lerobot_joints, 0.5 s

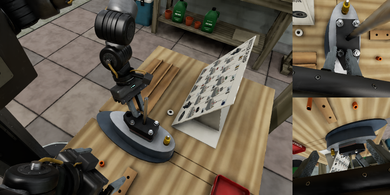R joints 96 27 -93 122 -53 -9 111, 469 -9 992, 17 56 -81, -96 29 0, 110. L joints 110 39 -117 134 -60 -23 -23, 479 212 950, 41 -17 -90, -39 -92 -1, 22. Torso joints 715. Base. Camera 602 -128 1468, -18 61 -77, 94 34 5
{"right_j1.pos": 96.0, "right_j2.pos": 26.8, "right_j3.pos": -93.2, "right_j4.pos": 121.8, "right_j5.pos": -53.1, "right_j6.pos": -9.1, "right_j7.pos": 110.6, "right_grip.pos": 100, "left_j1.pos": 110.1, "left_j2.pos": 39.1, "left_j3.pos": -116.7, "left_j4.pos": 134.4, "left_j5.pos": -60.1, "left_j6.pos": -22.7, "left_j7.pos": -22.7, "left_grip.pos": 20, "t1.pos": 715.1, "forward.pos": 0.0, "left.pos": 0.0, "turn_left.pos": 0.0}

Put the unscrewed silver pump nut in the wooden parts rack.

{"right_j1.pos": 96.0, "right_j2.pos": 26.8, "right_j3.pos": -93.2, "right_j4.pos": 121.8, "right_j5.pos": -53.1, "right_j6.pos": -9.1, "right_j7.pos": 110.5, "right_grip.pos": 100, "left_j1.pos": 107.8, "left_j2.pos": 47.3, "left_j3.pos": -114.8, "left_j4.pos": 129.7, "left_j5.pos": -51.7, "left_j6.pos": -12.4, "left_j7.pos": -57.9, "left_grip.pos": 20, "t1.pos": 715.4, "forward.pos": 0.0, "left.pos": 0.0, "turn_left.pos": 0.0}
